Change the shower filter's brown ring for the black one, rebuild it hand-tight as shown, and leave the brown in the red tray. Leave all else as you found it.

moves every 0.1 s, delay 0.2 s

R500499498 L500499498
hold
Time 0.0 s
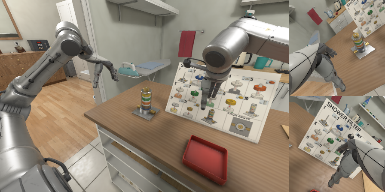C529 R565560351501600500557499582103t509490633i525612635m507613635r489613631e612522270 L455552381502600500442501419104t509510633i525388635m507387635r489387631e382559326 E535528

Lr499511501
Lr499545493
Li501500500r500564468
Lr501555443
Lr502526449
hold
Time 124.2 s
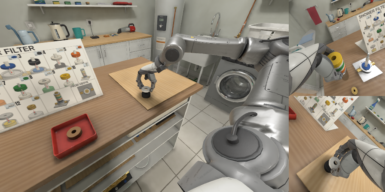C539 R504582371497600502418497557040t514521634i526578636m507578635r489547560e610531336 L324547259523596518558501418039t514479634i525423636m507423635r489453560e371518156 E465538

R502505498t499512498 Lt500479495
R502505498t499512498 Lt500479495
R501505498t499512498 Lt500479495
R501505498t499512498 Lt500479495
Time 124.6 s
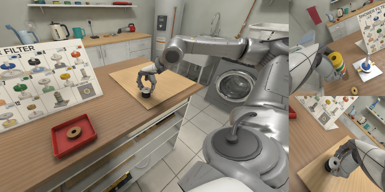C539 R505583371497600502418497557040t514521634i526578636m507578635r489547560e610531335 L324547259523596518558501418039t514479634i525423636m507423635r489453560e371518156 E465538

R501504498t499512498 Lt500479495
R501502499t499512498m500495499 Lt500479495
Rt499512498 Lt500479495
Rt499512498 Lt500479495
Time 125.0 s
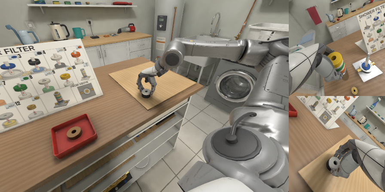C539 R505586371497600502418497557040t514521634i526578636m507578635r489547560e610531335 L324547259523596518558501418039t514479634i525423636m507423635r489453560e371518156 E465538

Rt499512498 Lt500479495
Rt499512498 Lt500479495
Rt499512498 Lt500479495
R501500500t499512498 Lt500479495
Rt499512498 Lt500479495
R500501500t499512498 Lt500479495
R500501500t499512498 Lt500479495
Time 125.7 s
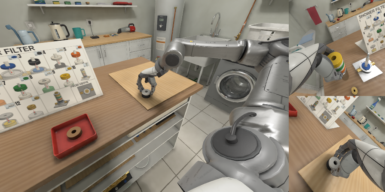C539 R505586371497600502418497557040t514521634i526578636m507578636r489547560e610531335 L324547259523596518557501418039t514479634i525423636m507423635r489453560e371518156 E465538

Rt499512498 Lt500479495
R501500500t499512498 Lt500479495
Rt499512498 Lt500479495
Rt499512498 Lt500479495
Rt499512498 Lt500479495
Rt499512498 Lt500479495
Rt499512498 Lt500479495
R501501500t499512498 Lt500479495
Rt499512498 Lt500479495
R501502500t498512498 Lt500479495
Rt498512498 Lt500479495m500509498
Rt498512498i500494499 Lt500479495
Rt498512498 Lt500479495
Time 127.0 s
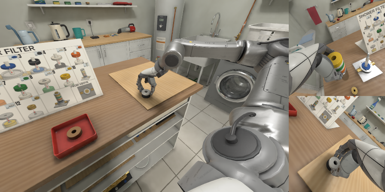C539 R505587371497600502418497557040t514521634i526577636m507578636r489547560e610532336 L324547259523596518558501418039t514479634i525423636m507423635r489453560e371518156 E465538

Rt498512498 Lt500479495
Rt499511498 Lt500479495
Rt499505499i499497499m500498499 Lt500479495
Rt500499500i499500500m500501500 Lt500479495
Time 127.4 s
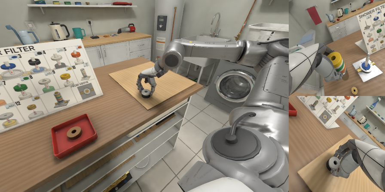C539 R505587371497600502418497557040t514521634i526577636m507578636r489547560e610532336 L324547259523596518557501418039t514479634i525423636m507423636r489453560e371518156 E465538

Ri500501500 Lt500479495
Ri500501500m500501500 Lt500479495
Rt500499500i500501500m500501500 Lt499479495
Rt500498500i500502500m500502500 Lt499479495
Rt499495500i500507500m500506500r500499502 Lt499479495
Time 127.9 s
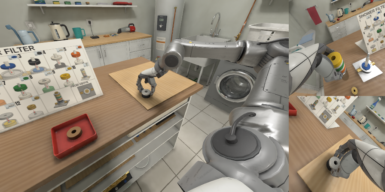C539 R505587371497600502418497557044t513519634i526579636m507579635r489547560e610532336 L324547259523596518557501418039t514479634i525423636m507423636r489453560e371518156 E465538

Rt499492500i500510500m500509500r500498505 Lt499479495
Rt499493500i500510500m500510500r501497507 Lt499479495
Rt499496500m500506500r501498507 Lt499479495
Rt500499500r500499506 Lt499479495
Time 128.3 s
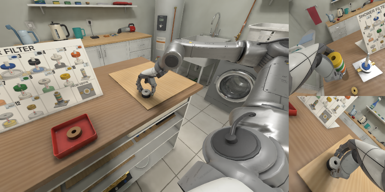C539 R505587371497600502418497557054t513514634i526585636m507585636r489545562e610532336 L324547259523596518557501418039t514479634i525423636m507423636r489453560e371518156 E465538

Ri499500500 Lt499479495
Rr500500502 Lt499479495
Lt499479495
Lt499479495
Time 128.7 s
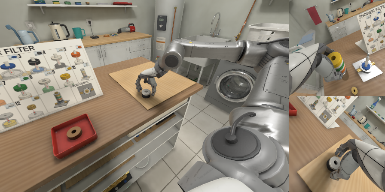C539 R505587371497600502418497557064t512511634i526591636m507590635r489543571e610532336 L324547259523596518558501418039t514479634i525423636m507423636r489453560e371518156 E465538

Lt499479495
Lt499479495
R501499499500502501500 Lt499479495
R501499499499504501500 Lt499479495
R502500499499508502500 Lt499479495i499511497
R502500499498511503500 Lt499479495
R502500499498514504500 Lt499479495
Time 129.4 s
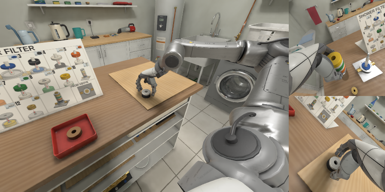C539 R505587371497600502419496559063t512511634i525590636m507590635r489543571e610532336 L324547259523596518558501418039t514479634i525423636m507423636r489453560e371518156 E465538

R501500499497515504500 Lt499479495
R501500499497516504500 Lt499479495
R502500499497517504500 Lt499479495
R502499500497517504500e497497503 Lt499479495
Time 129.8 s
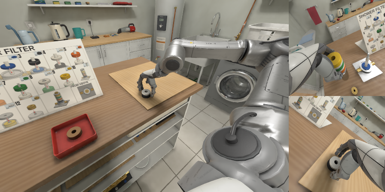C539 R505588371491600499434495575063t512511634i525590636m507590635r489543571e611531335 L324547259523596518558501418039t514479634i526423635m507423636r489453560e371518156 E465538

R502500499497517503500 Lt499479495
R502500499497517503500 Lt499479495m499510497
R502501499497516504500 Lt499479495
R502500499497516504500 Lt499479495
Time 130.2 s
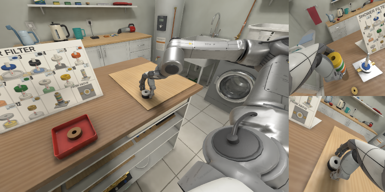C539 R505589370485599497454496589063t512511634i525590636m507590635r489543571e610531336 L324548259523596518558501418039t514479634i526423635m507423636r489453560e371518156 E465538

R503500499497517504500 Lt499479495
R502500498498517504500 Lt499479495
R502501499498516504500 Lt499479495
R502502499499516504500 Lt499479495
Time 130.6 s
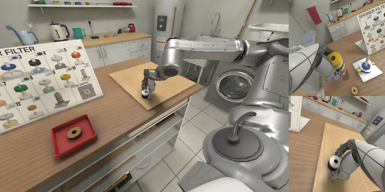C539 R506589370478598497477498597063t512511634i525590636m507590635r489543571e609532337 L324548259523596518558501418039t514479634i526423635m507423636r489453560e371518155 E465538

R502503498500517504500 Lt499479495
R502502498500516504500 Lt499479495
R501502499500514504500 Lt499479495
R501502499500512504500 Lt499479495
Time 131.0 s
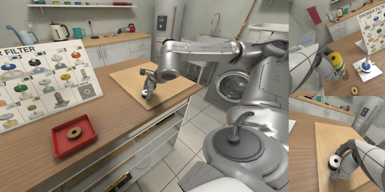C539 R506590369472596502500498600063t512511634i525590636m507590635r489543571e606533340 L324548259523596518558501418039t514479634i526423635m507423636r489453560e371518156 E465538

R501501499500509503500 Lt499479495
R502500499500505501500 Lt499479495
Lt499479495
Lt499479495m500510497
